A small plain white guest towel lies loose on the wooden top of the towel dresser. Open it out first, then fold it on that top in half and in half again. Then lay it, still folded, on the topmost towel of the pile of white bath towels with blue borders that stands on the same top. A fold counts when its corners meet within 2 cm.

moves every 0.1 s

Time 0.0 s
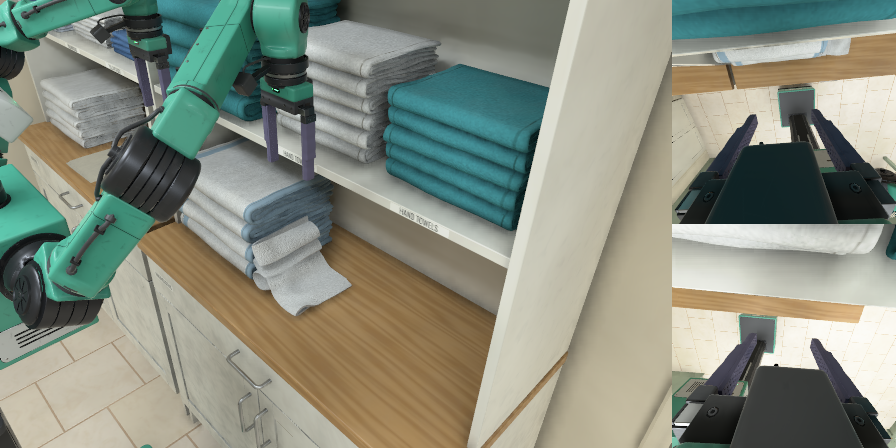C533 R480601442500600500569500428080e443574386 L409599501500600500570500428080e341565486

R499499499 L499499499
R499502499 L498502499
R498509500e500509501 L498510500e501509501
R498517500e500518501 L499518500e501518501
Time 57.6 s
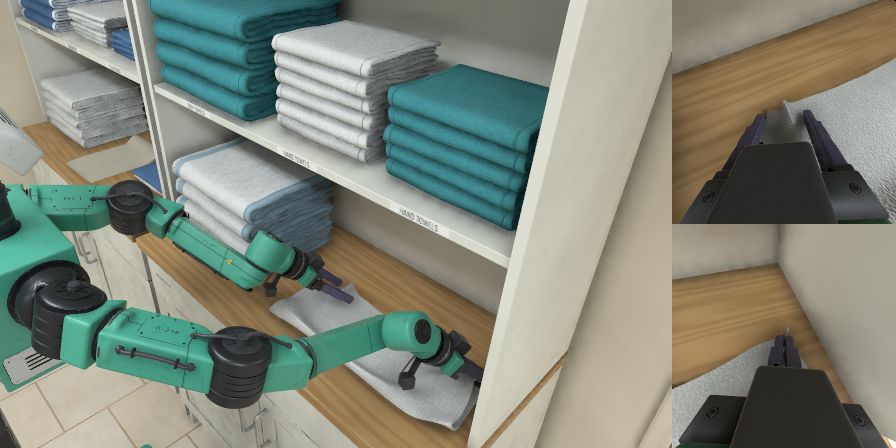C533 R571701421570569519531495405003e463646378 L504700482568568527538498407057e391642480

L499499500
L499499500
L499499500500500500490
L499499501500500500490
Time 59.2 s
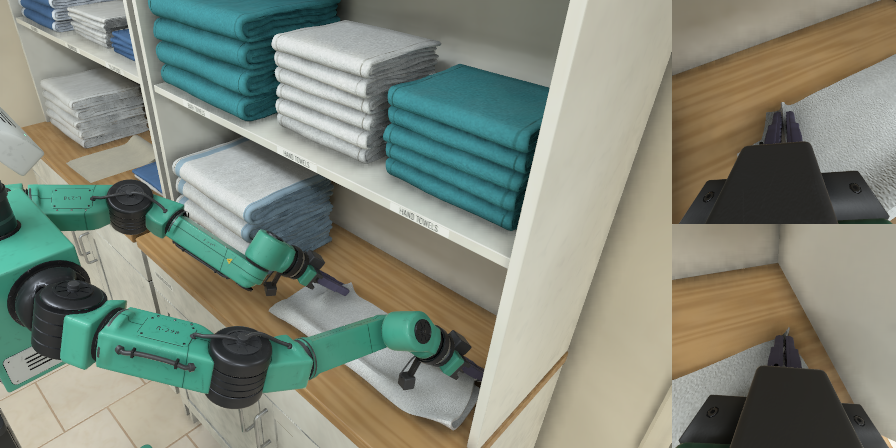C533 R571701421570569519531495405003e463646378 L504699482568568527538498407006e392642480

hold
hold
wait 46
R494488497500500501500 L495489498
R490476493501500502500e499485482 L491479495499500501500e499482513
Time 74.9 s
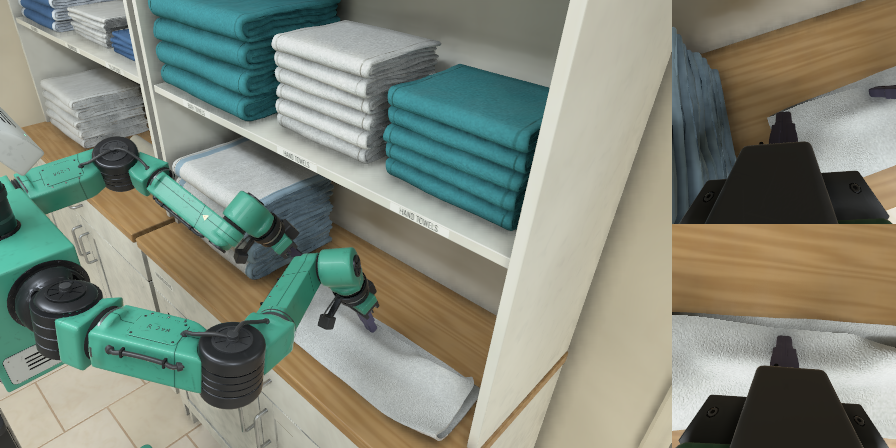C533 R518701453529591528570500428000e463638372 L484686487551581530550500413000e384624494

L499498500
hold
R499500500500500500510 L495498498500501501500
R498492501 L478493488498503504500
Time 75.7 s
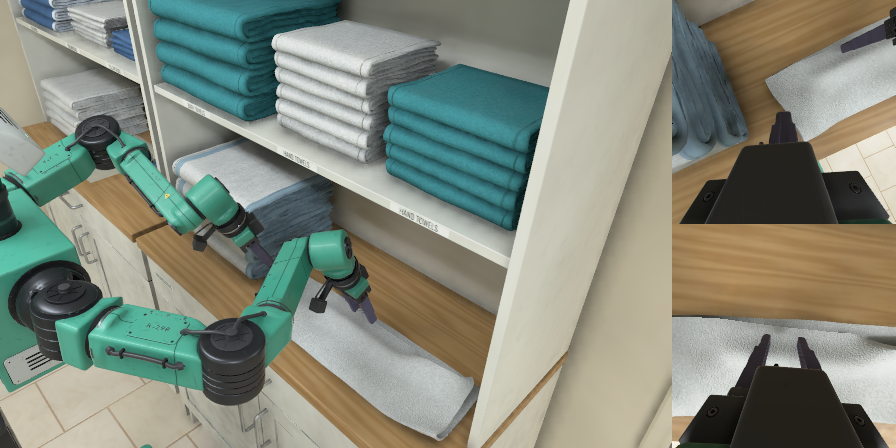C533 R513693457529591528570500428039e463637372 L462678476543588519540501408000e374616503

R470489523498500500507 L446485490497508509500e472487518
R464493528497500500500 L450487497497509508500e470489517
R459497531496500500500 L454489502498508507500
R455500534495500500500 L459491507498507505500
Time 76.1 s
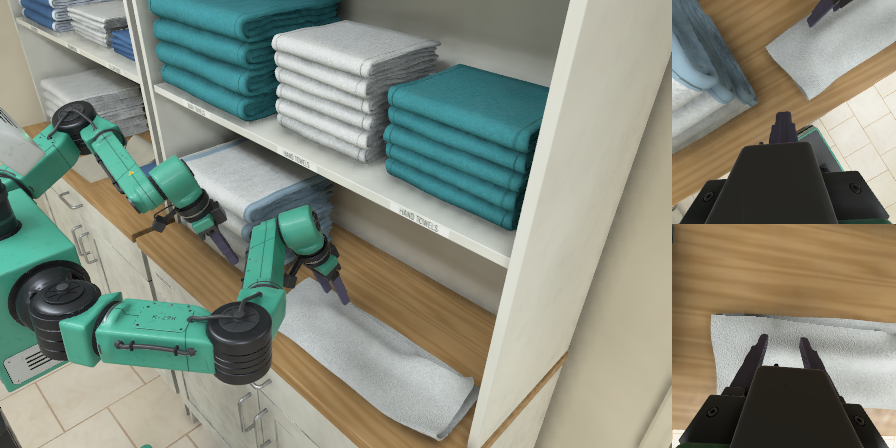C533 R497691469529593524570496428046e464636380 L442673475536592512529501404000e361612511

R453502535494500500500 L464493511499506504500
R453503535492500500500e499497548 L467495514499506503500
R456503532492500500500 L470496514500505503500
R472501520 L481497509500503502500
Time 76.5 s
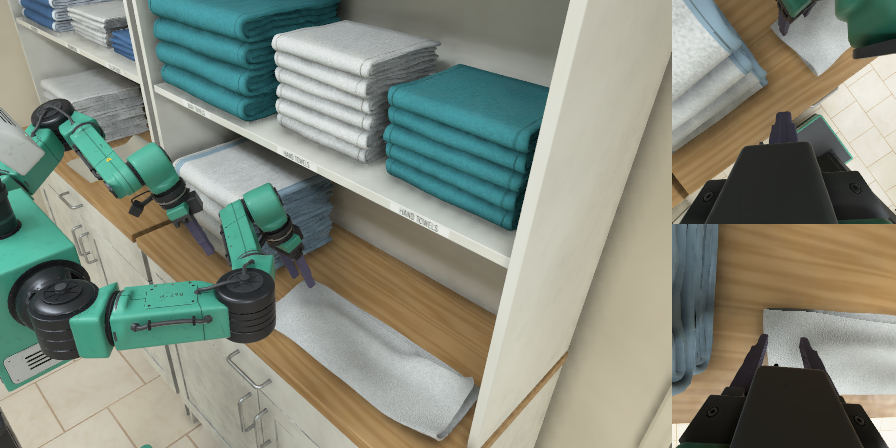C533 R478692483529595514570489429046e464636398 L429671481534594508521500402000e347612516

R489500506499500500500 L493499502
L499500498
hold
hold
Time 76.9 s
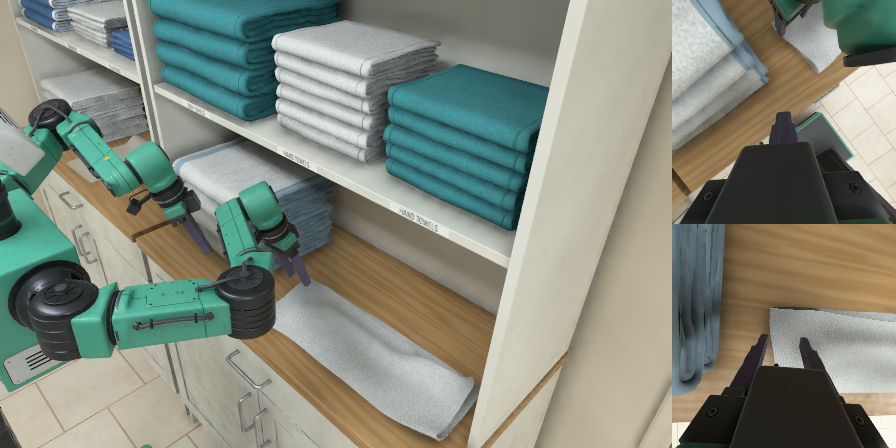C533 R478692483529595514569489429046e463636401 L428671480534594508521501402000e345613517

hold
R499499501
R500500500
R500500500
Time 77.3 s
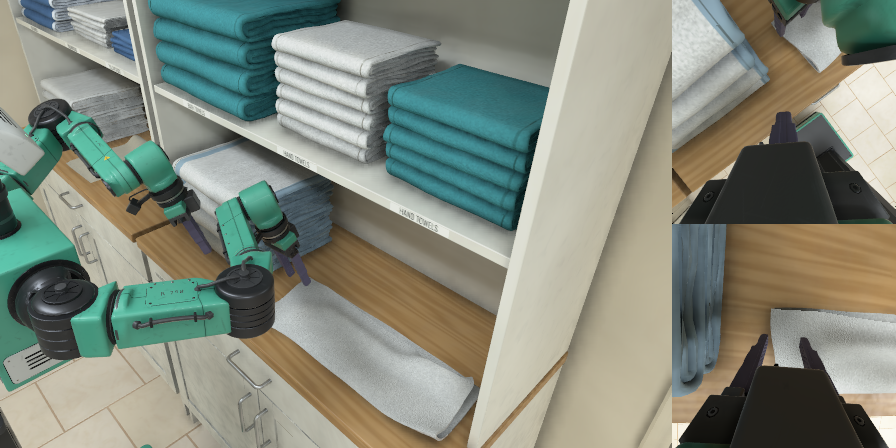C533 R478692484529595514569489429046e463636401 L428671481534594508521500402000e346613517

hold
hold
hold
R498508500
R497516500
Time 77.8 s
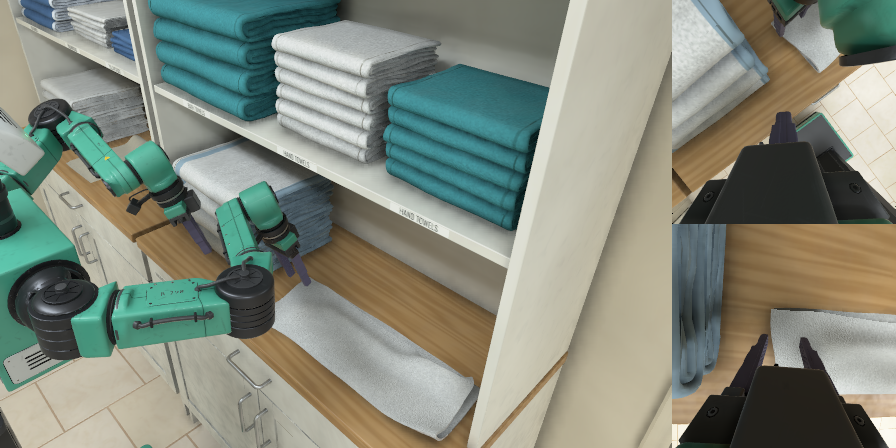C533 R478694484529595514569489429046e463637401 L428671481534594508521500402000e346613517

R497519500
R497516500
R498514500
R499511499500500500494 L499499499
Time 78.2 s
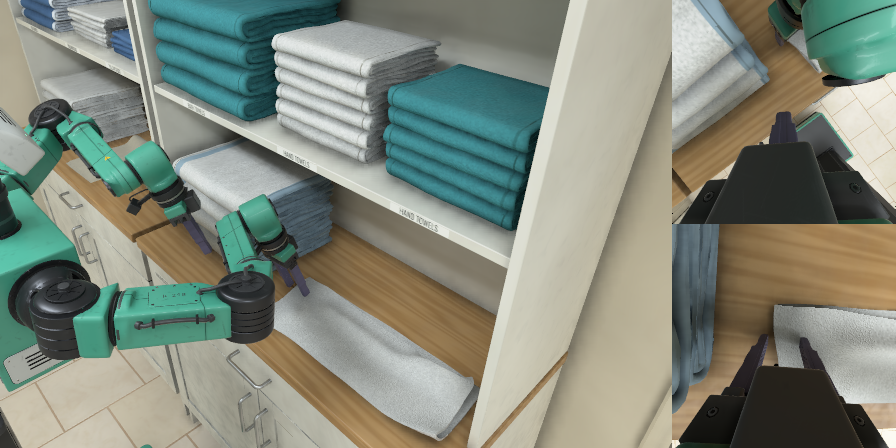C533 R477701484529595514569489429046e463640402 L428671481534594508521500402000e346613517

R500506498499500499500
R501503497499500498500
R503503495498500498500
R504503495497500498494
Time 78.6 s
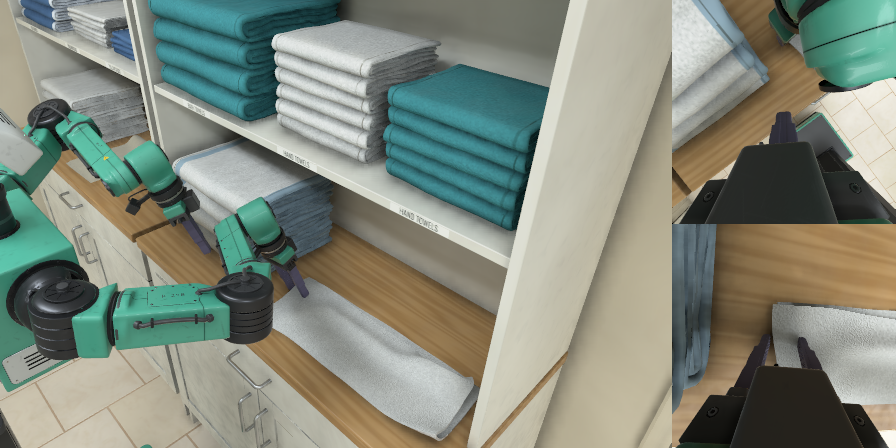C533 R477702484532594513569486429040e463640402 L428671481534594508521500402000e346613517

R505503494496501498500
R505503493498501499494
R506503492502500502500
R506502493506500506494
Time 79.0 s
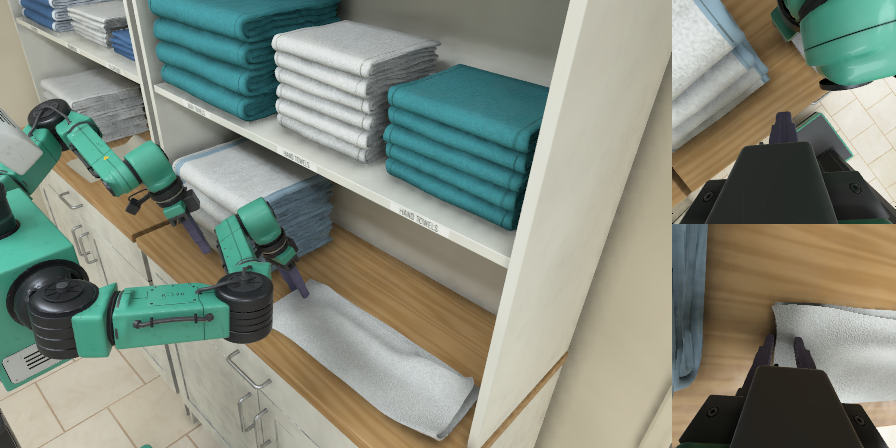C533 R478702482532594512569485429029e463640401 L428671481534594508521500402000e346613517

R505501494508500508500
R503502495508500509494
R502502496505501506500
R501503497502500502494
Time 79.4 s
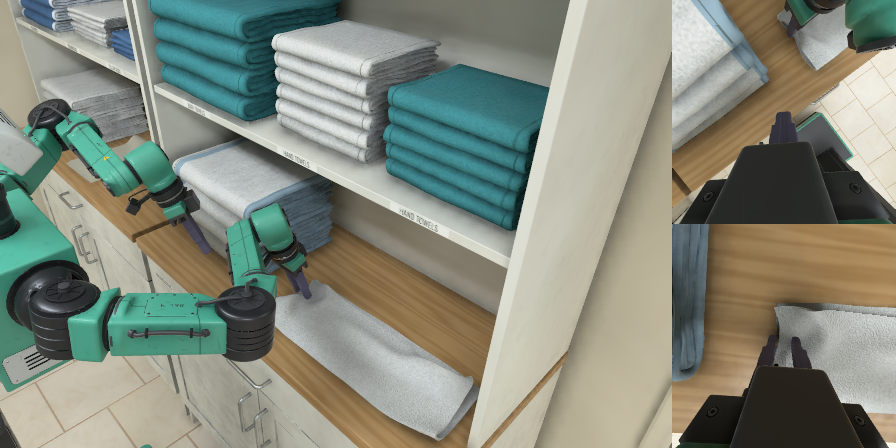C533 R480701481523595521570500428021e464641394 L428671480534594508521500402000e346613517

R500503498500500501500
R499504498499500501494
hold
R499503499500500500496
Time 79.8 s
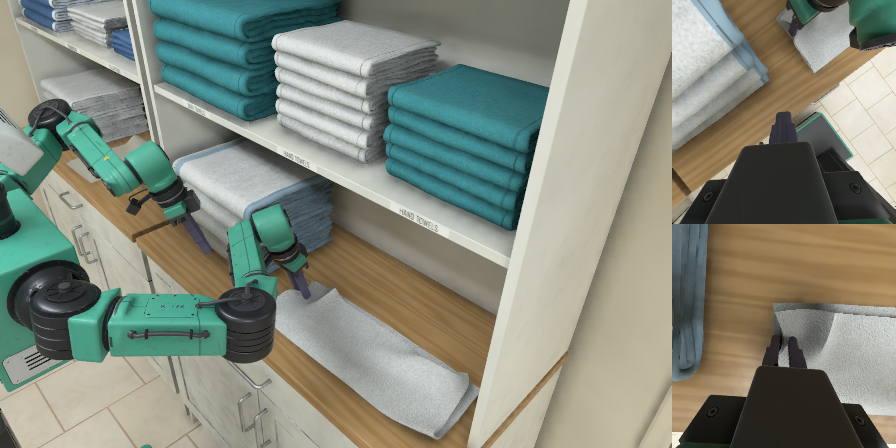C533 R480701481522595522570500428012e464641393 L428671481534594508521500402000e346613517

hold
R499503499499500501497
R499503499499500501500
hold
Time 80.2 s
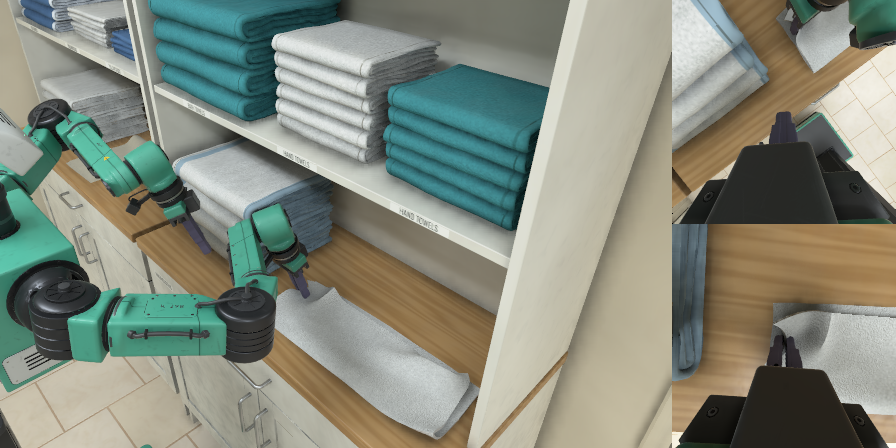C533 R480701481523595521570500428004e464641393 L428671481534594508521501402000e346613517

hold
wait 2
R501491496e501492497
R505478492500500500500
R510467488502500498504
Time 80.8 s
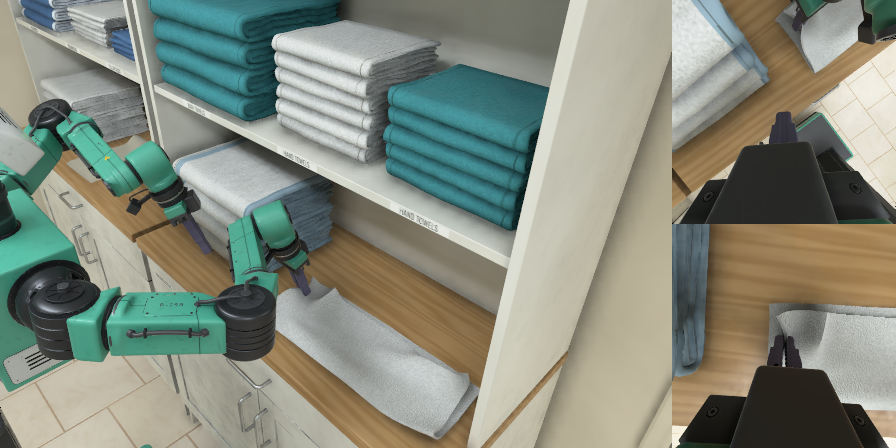C533 R482697479523595522570500428003e465638392 L428671481533594508521500402000e346613517

R513462485503500496500
R517460482504500494500
R520459479504501493500
R524461475504501492500
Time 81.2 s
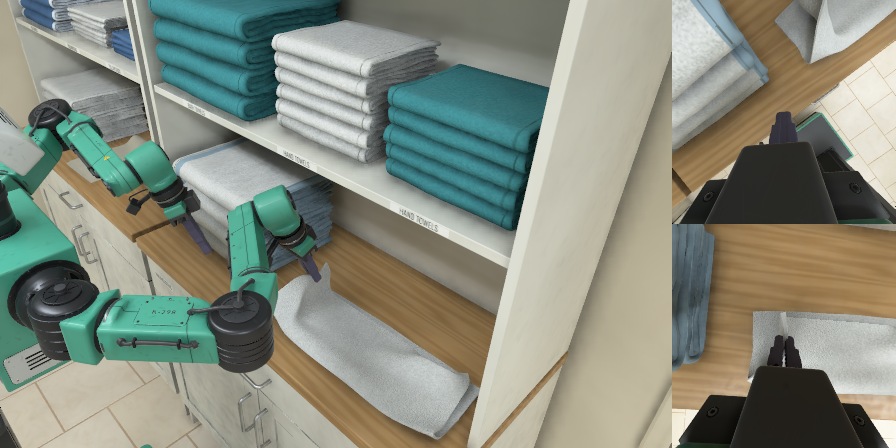C533 R489681472530591527569499428003e465634382 L428671481534594508521500402000e346613517

R528464471504500492500
R531468469504500493500
R533474466502501495500
R536481463500501496500
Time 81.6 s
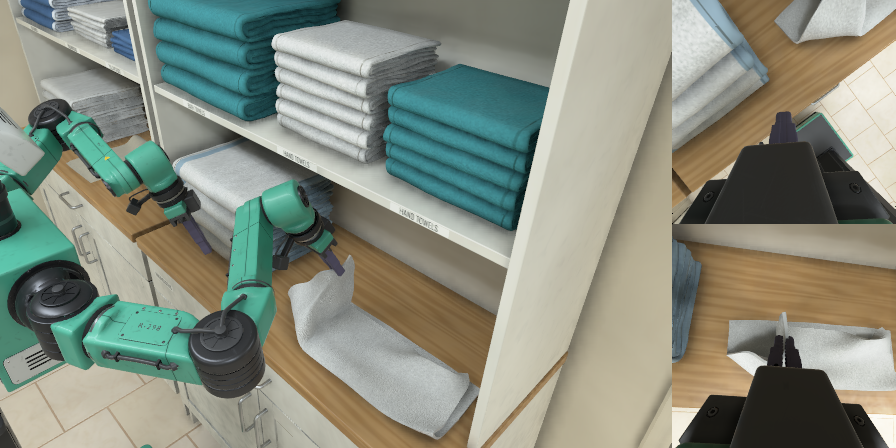C533 R502667459539587532569496428003e462632369 L428671480534594508521500402000e346613517

R537487462499501497500
R537494461
R537500461499501498500
R538506461498501498500e494499489
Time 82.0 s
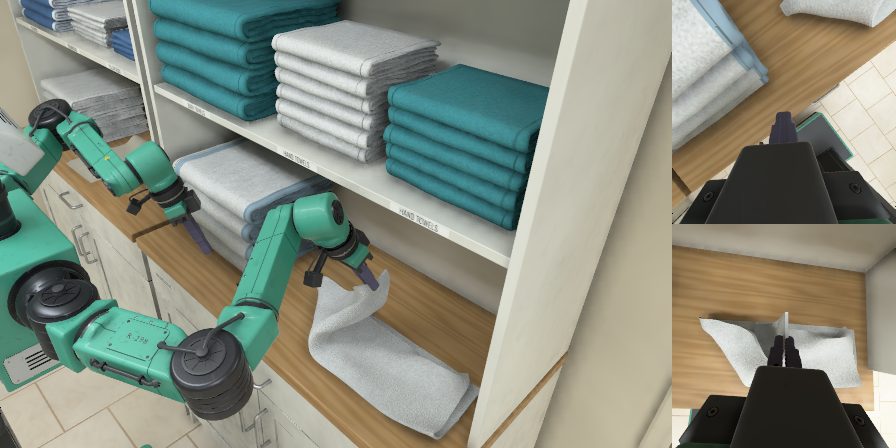C533 R519665442541586531568493427003e459632361 L428671481534594508521500402000e346613517

R537510462497501499500e496499493
R534515464497500500500e498501497
R532520467497500501500e500503500
R529523470497501501500
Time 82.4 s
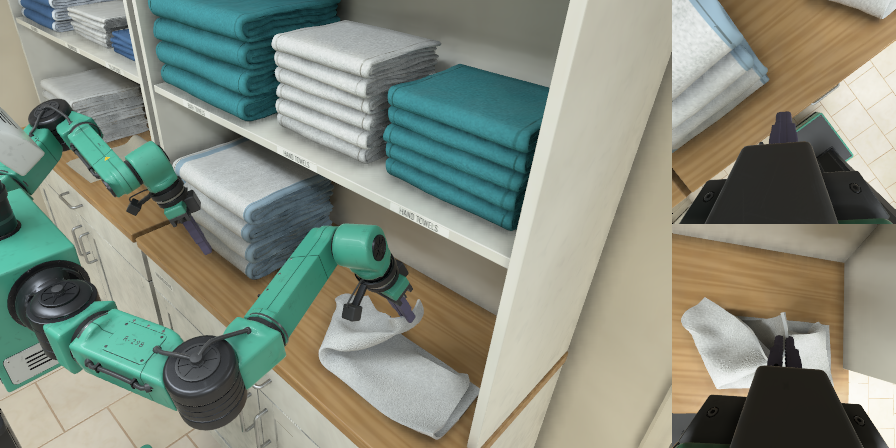C533 R534671427540587527568491427003e458632359 L428671480533594508521501402000e346613517

R526525472496501501500
R522527476496501502500
R519527480497501502500
R515526484498500501500
